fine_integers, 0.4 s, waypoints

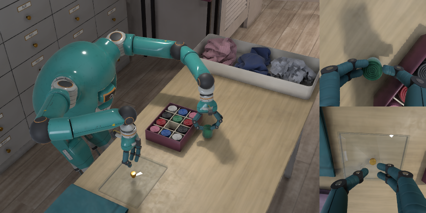R 456 -342 108, 1 0 -100, 0 100 0, 19, tips 0 -18 145, 12 17 147, -12 17 147. L 655 22 49, 16 -20 -97, -88 -47 -5, 33, tips 0 28 130, 12 -16 130, -12 -28 131. Base. Camera 1045 -1312 1262, -34 71 -62, 91 41 -2
45613,-34174,10828,41,31354,26,1875,0,-1839,14524,1151,1747,14656,-1151,1747,14666,65471,2163,4852,25913,-15616,3728,3304,0,2799,12971,1151,-1648,12972,-1152,-2783,13061,0,0,0

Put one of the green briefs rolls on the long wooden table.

45618,-34184,10816,45,31353,27,1940,0,-1866,14532,1152,1783,14667,-1152,1784,14677,65463,2096,4299,25918,-15618,3747,3581,0,3012,12978,1151,-1883,13021,-1151,-2975,13060,-3,9,-1
